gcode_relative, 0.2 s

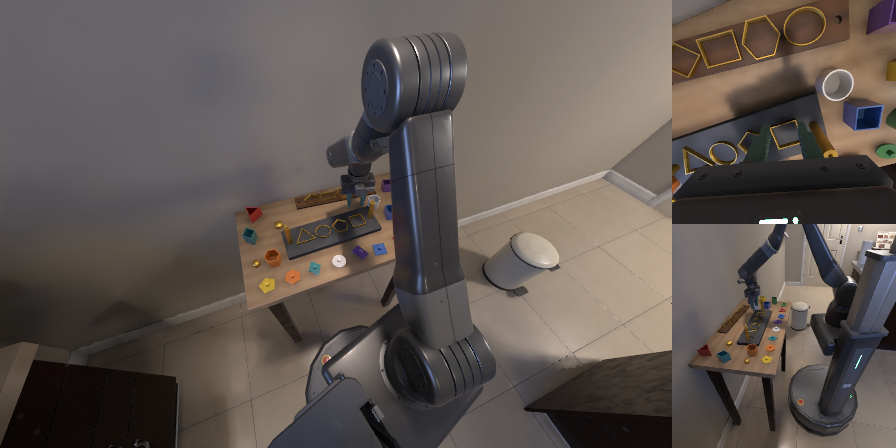R 264 483 908, 1 -1 -100, 88 -47 1, 38. Base. Head 54 52. Camera -128 63 1519, 36 49 -79, 81 -58 0

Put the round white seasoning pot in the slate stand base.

G91 G1 X46.8 Y1.6 Z-10.0 A0.1 B0.2 C-8.2 S63.9
